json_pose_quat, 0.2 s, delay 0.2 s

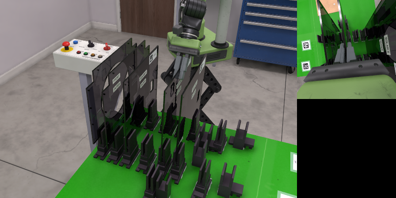R 372 535 337, 40 39 -83, 71 -71 1, 9. Camera 790 1294 832, -31 -76 -57, -93 38 0
{"arm": {"position": [0.372, 0.535, 0.337], "rotation": [0.105, -0.883, -0.368, -0.271], "gripper": 0.009}}

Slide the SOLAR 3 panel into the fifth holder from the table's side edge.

{"arm": {"position": [0.372, 0.535, 0.335], "rotation": [0.106, -0.883, -0.367, -0.271], "gripper": 0.034}}
